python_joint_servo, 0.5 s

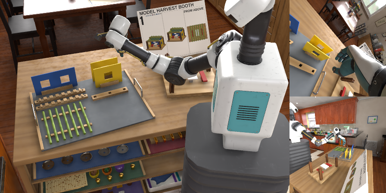R joints 35 29 84 -10 -102 41, 489 -525 226, -16 -8 -98, 47 -88 0, 26, tips 15 26 124, 21 67 125, 4 67 125, -12 68 122, -28 70 109. Torso joints 455. Base. Camera 161 804 1076, 12 -76 -64, -99 -14 -2
arm.servo_j([0.607, 0.506, 1.462, -0.171, -1.784, 0.722])
arm.gripper.move(0.026)
arm.move_thumb(0.015, 0.026, 0.124)
arm.move_index(0.021, 0.067, 0.125)
arm.move_middle(0.004, 0.067, 0.125)
arm.move_ring(-0.012, 0.068, 0.122)
arm.move_little(-0.028, 0.070, 0.109)
torso.move(0.455)
base.move(0.000, 0.000, 0.000)

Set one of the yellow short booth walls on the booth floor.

arm.servo_j([0.606, 0.507, 1.463, -0.168, -1.784, 0.724])
arm.move_index(0.021, 0.068, 0.125)
arm.move_ring(-0.013, 0.068, 0.122)
arm.move_little(-0.028, 0.071, 0.109)
base.move(0.000, 0.000, 0.045)
